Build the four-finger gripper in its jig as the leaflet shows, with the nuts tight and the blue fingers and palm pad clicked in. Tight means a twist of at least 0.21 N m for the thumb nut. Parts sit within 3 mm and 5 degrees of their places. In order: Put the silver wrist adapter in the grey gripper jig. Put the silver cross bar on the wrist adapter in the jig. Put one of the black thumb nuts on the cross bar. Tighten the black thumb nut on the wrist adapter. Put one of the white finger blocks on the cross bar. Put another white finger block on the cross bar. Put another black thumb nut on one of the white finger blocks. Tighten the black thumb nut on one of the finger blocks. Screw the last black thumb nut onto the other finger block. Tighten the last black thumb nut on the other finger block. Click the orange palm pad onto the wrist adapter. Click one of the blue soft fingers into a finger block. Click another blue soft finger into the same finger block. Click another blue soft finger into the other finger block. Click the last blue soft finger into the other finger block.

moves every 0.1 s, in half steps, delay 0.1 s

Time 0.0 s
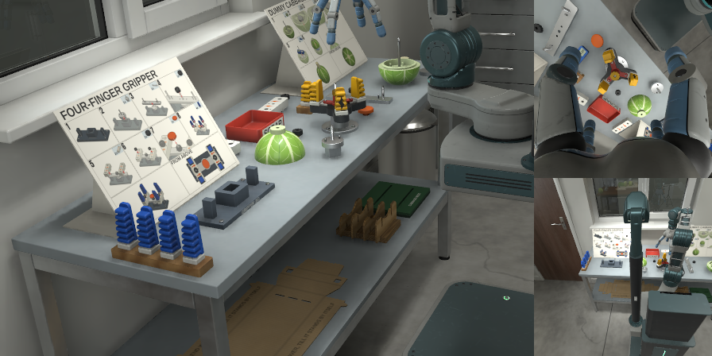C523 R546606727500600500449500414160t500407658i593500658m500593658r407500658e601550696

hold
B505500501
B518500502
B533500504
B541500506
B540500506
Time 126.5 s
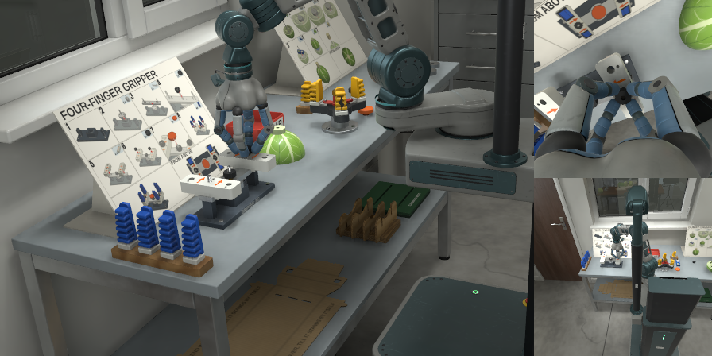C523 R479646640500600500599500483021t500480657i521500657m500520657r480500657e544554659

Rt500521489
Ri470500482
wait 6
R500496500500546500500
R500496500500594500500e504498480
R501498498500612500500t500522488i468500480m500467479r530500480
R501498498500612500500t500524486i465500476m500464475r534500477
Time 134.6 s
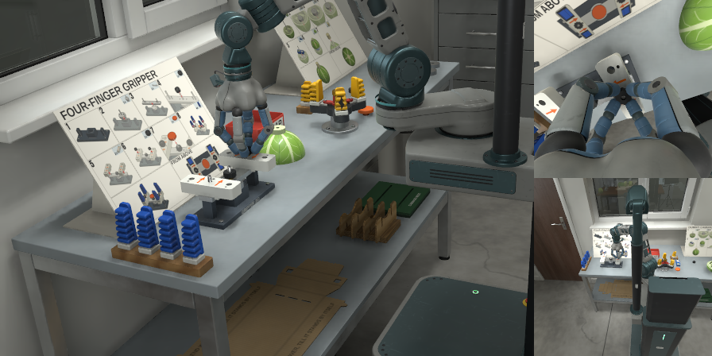C523 R479646640500600500599500483021t500480657i520500657m500520657r481500657e544554658

R500498500500546500500
R500498500500590500500
R500498500499610502500
R500498500499614502500
R500498500500614500500e507500477
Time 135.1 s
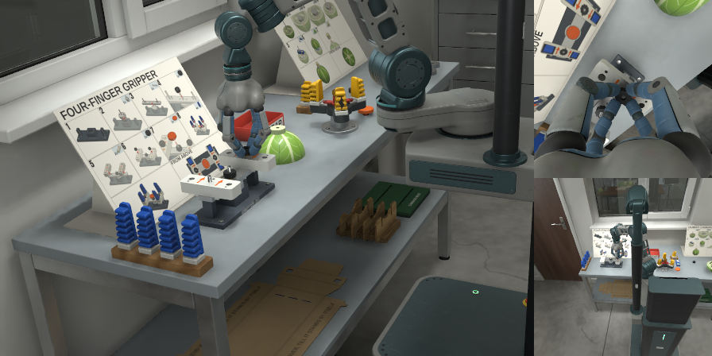C523 R479647640500600500576500435021t500480657i520500657m500520657r481500657e544554657

R500498500500614500500
R500498500500614500500
R500498500500616500500
R500498500500616500500
R500498500500614500500
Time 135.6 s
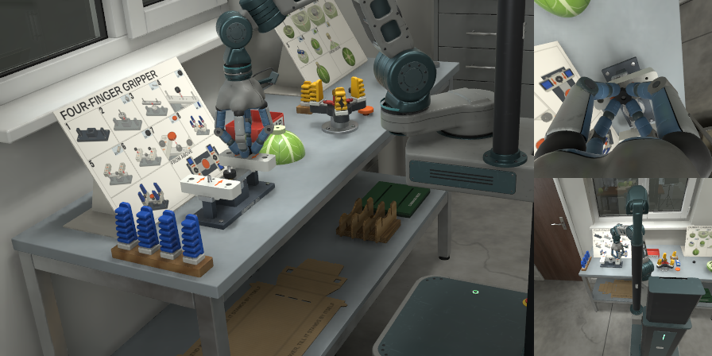C523 R479647640500600500491500400021t500480657i520500657m500520657r482500656e545554652

R500498500500614500500
R500498500500614500500
R502498501500614500500
R502498501500614500500
R500498500500614500500e504504480
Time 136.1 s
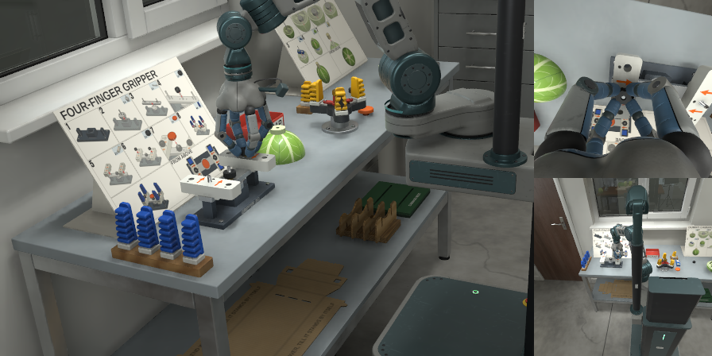C523 R479647640500600500405500470021t500480657i520500657m500520657r482500656e546555649

R500498500500614500500
R502498501500614500500
R502498501500614500500
R503498500500614500500t500528483m501459469
R500498500500614500500m501459469
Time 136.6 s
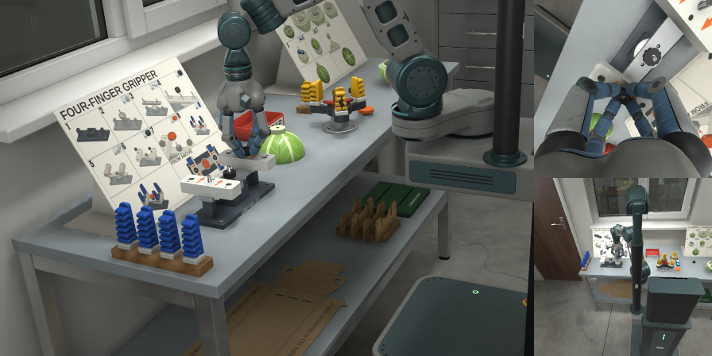C523 R479647640500600500420500560021t500480657i520500657m500520657r482500656e547556645

R500498500500616500500m501459469
R500498500500614500500m501459469
R503498500500608500500m501459469
R500498500500600500500m501459469
R500498500500588500500m501459469
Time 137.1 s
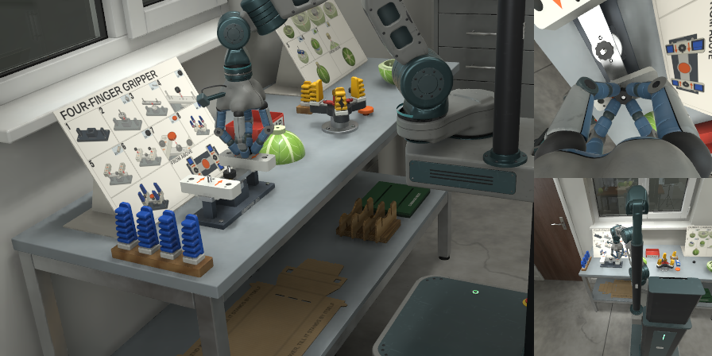C523 R479647640501600500513500599021t500480657i520500657m500520657r482500656e547557642

R499498502499576502500m501459469
R499498502500562503500m501459469
R500498500502546501500m501459469
R499498502500528500500m502459469
Rm502459468
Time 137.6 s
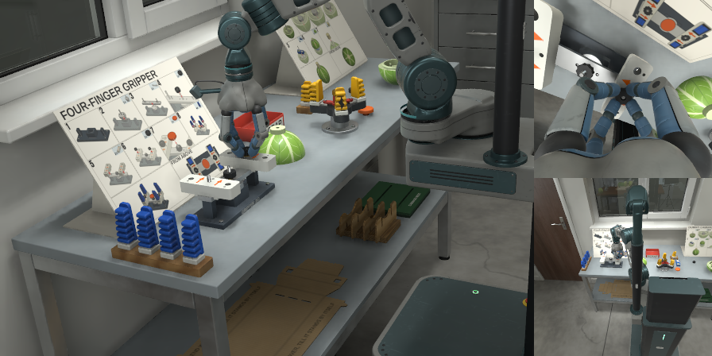C523 R480647640500600500575500566020t500481657i520500657m500520657r481500657e548557641

Rm502459468
R499498502m502459469
R499498502500500500500m502459469
R499498502500490500500m502459469
R499498502500480500500t500521488i467500478m501467478r532500479
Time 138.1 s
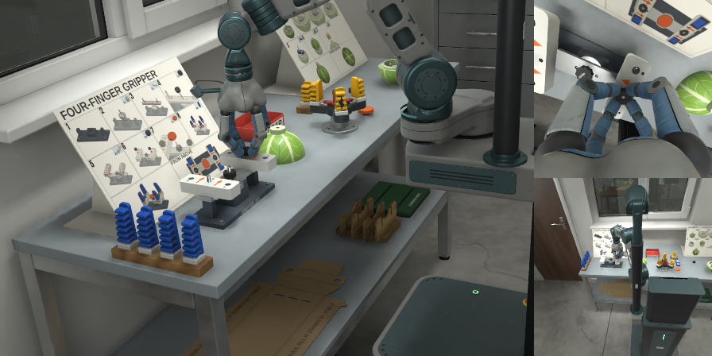C523 R480647640500600500577500564020t500481657i520500657m500520657r481500657e548557641

Rt500507496i488500494m501488494r512500494
R499498502500494500500t500499500i501500500m500501500r499500500
Rt500497500i503500500m500503500r497500500
Rt500496500i504500500m500504500r496500500
hold
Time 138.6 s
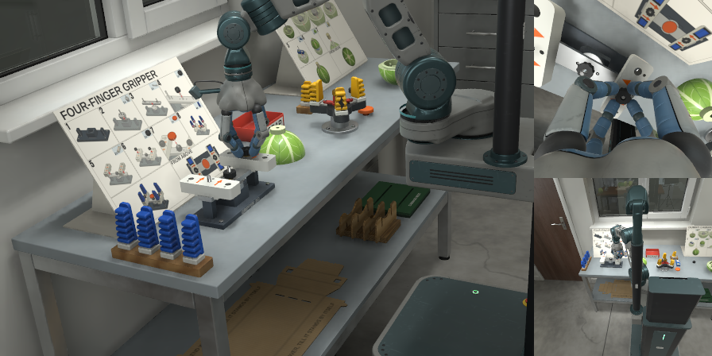C523 R479647640500600500571500571027t500477657i523500657m500523657r478500657e547557641

Rr498500500
Rt500499500r498500500
Rt500499500i501500500m500501500r498500500
Rt500498500i502500500m500501500r498500500
Rm500501500
Rm500501500
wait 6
R502484504
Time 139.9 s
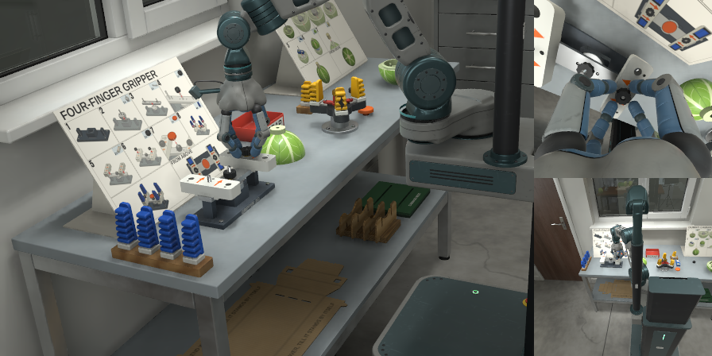C523 R479646640500600500571500571034t500473657i527500657m500527657r474500657e547557641

R504470511t500497500i503500500m500503500r497500500
R506464532e516494506
R509466553i502500500
R515470577
R519472597500498500500
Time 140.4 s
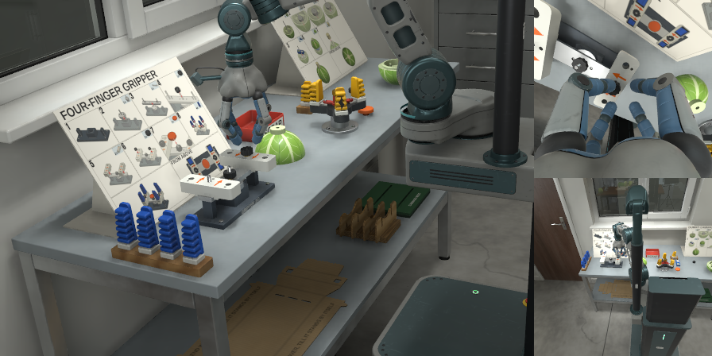C523 R481640646500600500571500571040t500470657i529500657m500529657r471500657e550556643

R525478605
R525480607
R527484609501498498500
R530486609
R534488607500498500500
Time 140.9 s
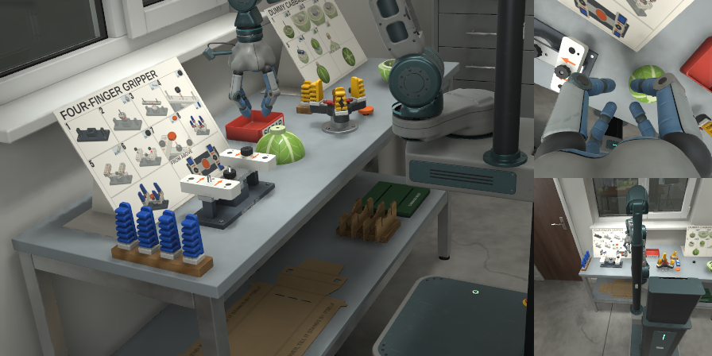C523 R487634674500600500570500572040t500470657i529500657m500529657r471500657e554553653

R534490607
R535492608
R537494607501498498500
R540494607
R541496605501498498500
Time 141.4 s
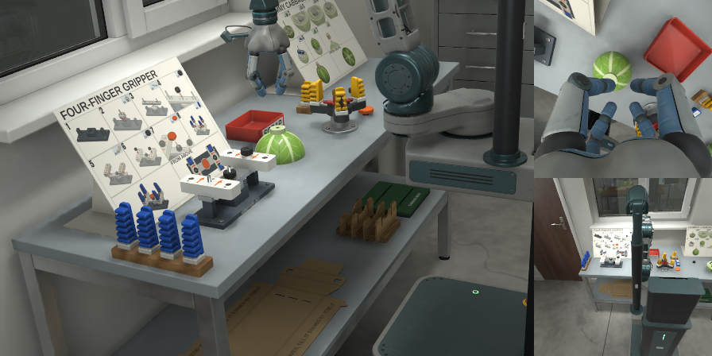C523 R496631703500600499568501573040t500470657i529500657m500529657r471500657e555552664

R542498604
R545500603500498500500
R546500602
R549500602e496508550
R551504600501498498500
